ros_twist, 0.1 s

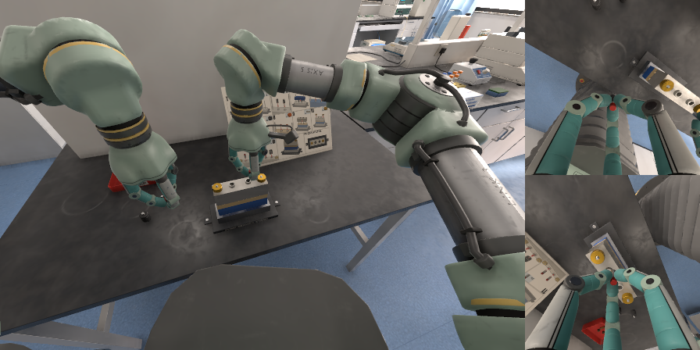R 445 53 1003, -1 -1 -100, -76 65 0, 5, tips 0 -9 146, 10 6 146, -9 5 146. L 332 210 1027, 0 0 -100, 99 -12 0, 5, tips 0 11 146, 9 -5 146, -9 -5 146. Base. Head 3 45. Camera 107 7 1334, 70 4 -71, 5 -100 0

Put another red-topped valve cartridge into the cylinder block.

right_twist: {linear: {x: 0.000, y: 0.000, z: 0.000}, angular: {x: 0.00, y: 0.00, z: 0.00}}
right_gripper: {position: 0.000}
right_thumb: {thumb_x: 0.000, thumb_y: 0.000, thumb_z: 0.000}
right_index: {index_x: 0.000, index_y: 0.000, index_z: 0.000}
right_middle: {middle_x: 0.000, middle_y: 0.000, middle_z: 0.000}
left_twist: {linear: {x: 0.000, y: 0.000, z: 0.000}, angular: {x: 0.00, y: 0.00, z: 0.00}}
left_gripper: {position: 0.000}
left_thumb: {thumb_x: 0.000, thumb_y: 0.000, thumb_z: 0.000}
left_index: {index_x: 0.000, index_y: 0.000, index_z: 0.000}
left_middle: {middle_x: 0.000, middle_y: 0.000, middle_z: 0.000}
cmd_vel: {linear: {x: 0.000, y: 0.000}, angular: {z: 0.00}}
head: {pan: 0.00, tilt: 0.00}
